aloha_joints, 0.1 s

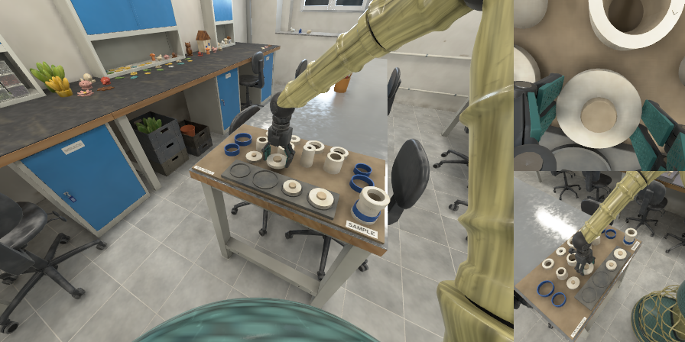R joints 138 9 25 100 -32 -47 64, 751 -77 915, -1 0 -100, -46 -89 0, 87. Torso joints 545. Base. Camera 135 0 1400, 74 1 -67, 2 -100 0
[2.401, 0.154, 0.442, 1.748, -0.558, -0.825, 1.122, 0.78, 0.545, 0.000, 0.000, 0.000]

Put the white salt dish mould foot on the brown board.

[2.379, 0.145, 0.428, 1.740, -0.567, -0.795, 1.121, 0.69, 0.545, 0.000, 0.000, 0.000]
